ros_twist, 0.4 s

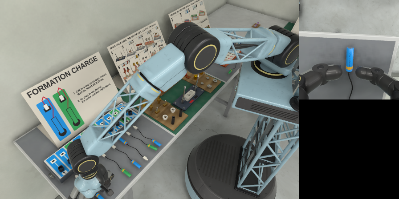R 567 688 22, -2 1 -100, 31 95 0, 22, tips 0 -24 158, 30 124 157, 0 21 160, -30 125 157. Base. Camera 245 956 915, 27 -66 -70, -92 -38 1

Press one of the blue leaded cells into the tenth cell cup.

twist: {linear: {x: 0.003, y: -0.007, z: 0.043}, angular: {x: -0.01, y: -0.05, z: -0.02}}
gripper: {position: 0.023}
thumb: {thumb_x: 0.000, thumb_y: 0.000, thumb_z: 0.000}
index: {index_x: 0.000, index_y: 0.000, index_z: 0.000}
middle: {middle_x: 0.000, middle_y: 0.000, middle_z: 0.000}
ring: {ring_x: 0.000, ring_y: 0.000, ring_z: 0.000}
cmd_vel: {linear: {x: 0.000, y: 0.000}, angular: {z: 0.000}}
